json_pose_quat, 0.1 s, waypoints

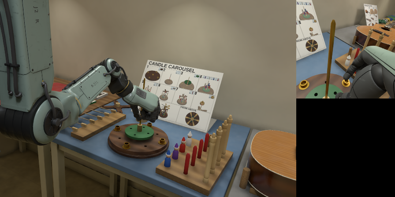R 565 -4 133, 39 13 -91, 39 -92 3, 20, tips 19 29 149, 20 84 150, 8 53 88, -14 48 80. Base. Camera -221 -413 527, 84 43 -34, 48 -87 7
{"arm": {"position": [0.565, -0.004, 0.133], "rotation": [0.025, -0.957, -0.198, -0.209], "gripper": 0.020, "thumb": [0.019, 0.029, 0.149], "index": [0.020, 0.084, 0.150], "middle": [0.008, 0.053, 0.088], "ring": [-0.014, 0.048, 0.080]}, "base": [0.000, 0.000, 0.000]}

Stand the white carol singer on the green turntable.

{"arm": {"position": [0.575, -0.026, 0.141], "rotation": [0.017, -0.964, -0.195, -0.180], "thumb": [0.020, 0.029, 0.149], "middle": [0.007, 0.053, 0.090]}, "base": [-0.001, 0.000, 0.000]}
